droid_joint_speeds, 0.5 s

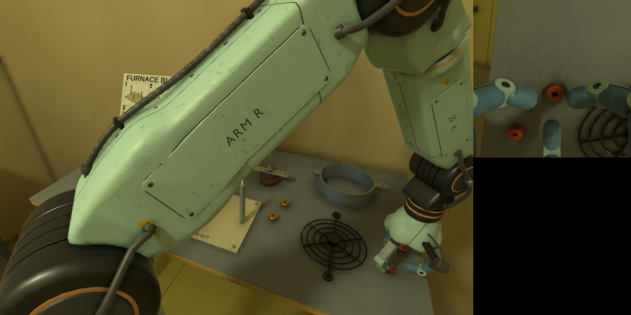R joints 43 41 99 10 36 -128, 360 -356 26, 0 1 -100, 21 98 1, 31, tips 0 -24 132, 20 11 133, -20 11 133. Torso joints 280. Base. Camera -113 -190 526, 78 34 -53, 39 -92 0

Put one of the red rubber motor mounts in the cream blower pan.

[-0.01, 0.03, 0.02, 0.01, -0.05, 0.00, 0.78, 0.000, 0.000, 0.000, 0.000, 0.000, 0.000, 0.000, 0.000, 0.000, 0.000, 0.000, 0.000, 0.000]
